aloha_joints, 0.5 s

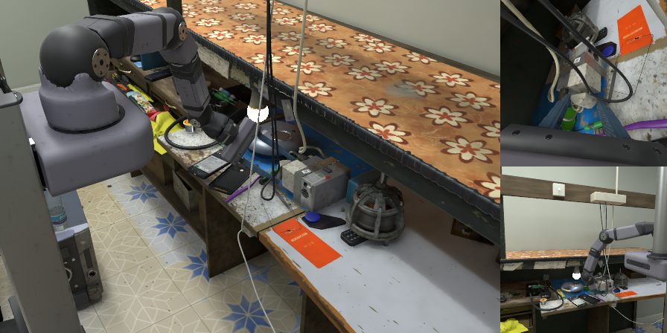R joints -36 90 69 92 -54 -143, 585 105 48, 62 -55 -56, -68 -2 -74, 65. Torso joints 971. Camera -134 -799 787, 47 70 -54, 83 -56 0
[-0.622, 1.571, 1.207, 1.608, -0.944, -2.495, 0.51, 0.971]

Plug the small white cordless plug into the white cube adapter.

[-0.610, 1.562, 1.239, 1.570, -0.934, -2.466, 0.43, 0.971]
